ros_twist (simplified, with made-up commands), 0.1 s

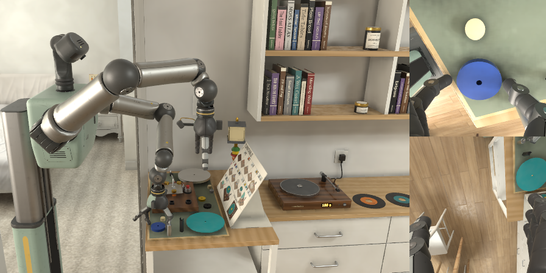R 571 -200 452, 0 0 -100, 0 100 0, 126, tips 0 -75 145, 23 74 147, 0 74 147, -23 74 147. L 383 69 31, -2 1 -100, 93 -37 -2, 70, tips 0 45 145, 23 -103 129, 0 -43 147, -23 -102 129. Base. Camera 519 -1475 954, 4 95 -32, 100 -3 2

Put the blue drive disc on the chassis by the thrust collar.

right_twist: {linear: {x: 0.000, y: 0.000, z: 0.000}, angular: {x: 0.00, y: 0.00, z: 0.00}}
right_gripper: {position: 0.126}
right_thumb: {thumb_x: 0.000, thumb_y: 0.000, thumb_z: 0.000}
right_index: {index_x: 0.000, index_y: 0.000, index_z: 0.000}
right_middle: {middle_x: 0.000, middle_y: 0.000, middle_z: 0.000}
right_ring: {ring_x: 0.000, ring_y: 0.000, ring_z: 0.000}
left_twist: {linear: {x: 0.004, y: -0.002, z: -0.010}, angular: {x: 0.00, y: 0.00, z: 0.00}}
left_gripper: {position: 0.070}
left_thumb: {thumb_x: 0.000, thumb_y: 0.000, thumb_z: 0.000}
left_index: {index_x: 0.000, index_y: 0.000, index_z: 0.000}
left_middle: {middle_x: 0.000, middle_y: 0.000, middle_z: 0.000}
left_ring: {ring_x: 0.000, ring_y: 0.000, ring_z: 0.000}
cmd_vel: {linear: {x: 0.000, y: 0.000}, angular: {z: 0.00}}
